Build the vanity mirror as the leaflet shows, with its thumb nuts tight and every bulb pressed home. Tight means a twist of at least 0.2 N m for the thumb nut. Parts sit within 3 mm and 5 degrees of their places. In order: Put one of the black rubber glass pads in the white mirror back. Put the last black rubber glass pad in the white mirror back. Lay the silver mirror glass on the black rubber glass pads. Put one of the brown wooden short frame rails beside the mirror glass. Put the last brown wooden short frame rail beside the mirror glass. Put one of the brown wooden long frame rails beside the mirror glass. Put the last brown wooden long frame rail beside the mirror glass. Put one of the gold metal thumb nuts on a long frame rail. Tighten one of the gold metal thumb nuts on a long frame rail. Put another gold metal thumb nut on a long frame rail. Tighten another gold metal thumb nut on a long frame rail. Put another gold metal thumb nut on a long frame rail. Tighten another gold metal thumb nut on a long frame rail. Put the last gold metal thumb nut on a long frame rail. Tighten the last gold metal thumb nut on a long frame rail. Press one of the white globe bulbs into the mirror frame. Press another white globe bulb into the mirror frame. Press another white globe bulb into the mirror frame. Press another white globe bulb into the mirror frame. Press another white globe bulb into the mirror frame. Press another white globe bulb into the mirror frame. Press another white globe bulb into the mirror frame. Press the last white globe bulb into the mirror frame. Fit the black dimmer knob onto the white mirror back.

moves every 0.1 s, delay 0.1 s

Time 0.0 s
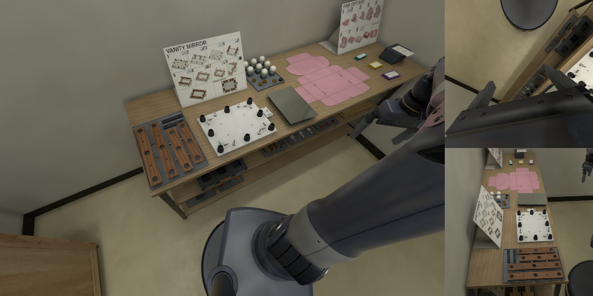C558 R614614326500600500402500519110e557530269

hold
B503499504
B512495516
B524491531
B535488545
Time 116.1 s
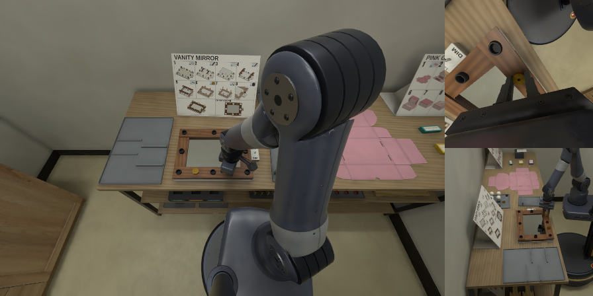C558 R507671324500600500456500410025e524537290

R500501500500559500500
R500501500500559501500
R501501500500559501500
R501501500500559500500
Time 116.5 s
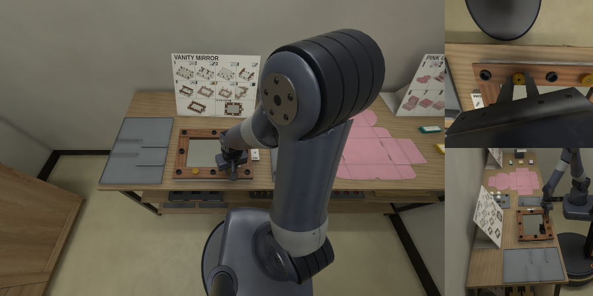C558 R507671324500600500402500478025e524537290

R501501500500559500500
R501501499500559500500
R501500499500558500500
R501500499500559500500
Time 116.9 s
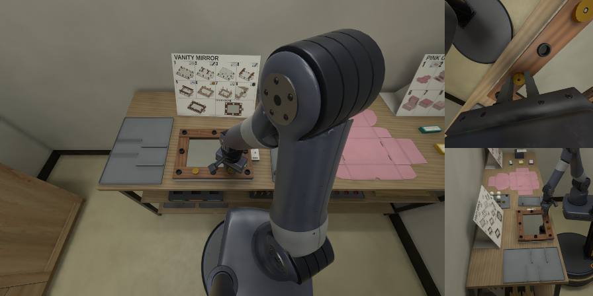C558 R507671324500600500422500563025e524537290

R501500499500559500500
R501500499500559500500
R501500499500560500500
R502500499500558500500
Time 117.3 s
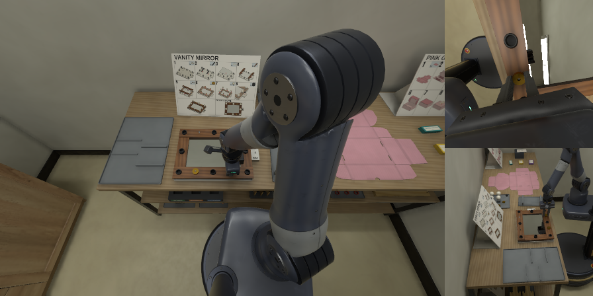C558 R507671324500600500500500600025e524537290

R501500499500559500500
R501500499500556500500
R501500499500534500500
hold
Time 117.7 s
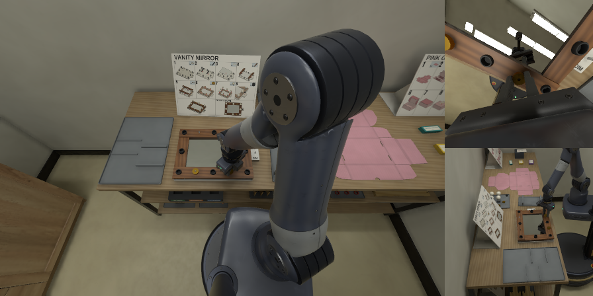C558 R507671324500600500574500567025e524537290

hold
hold
R501500499500476500514
R501500499500451500510
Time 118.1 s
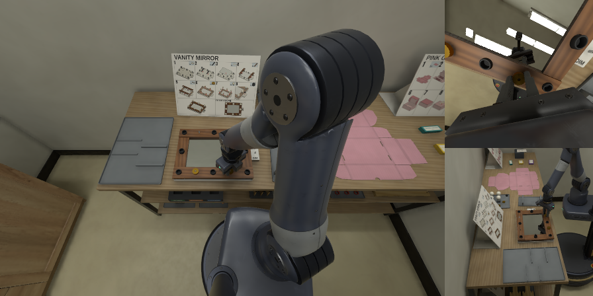C558 R507671324500600500573500568025e524537290

R501500500500441500500
R501500500500441500500
R501499500500441500500
R501499500500441500500
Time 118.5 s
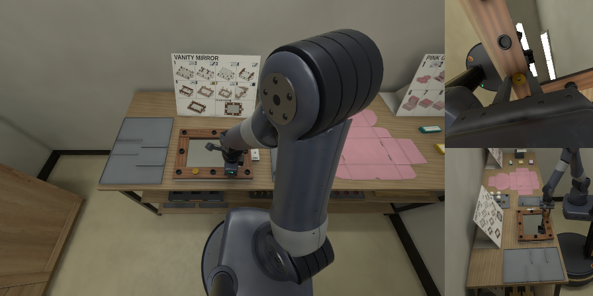C558 R507671324500600500495500600035e524537290

R500500500500440500500
R500500500500441500500
R500500500500441500500
R501500499500441500500
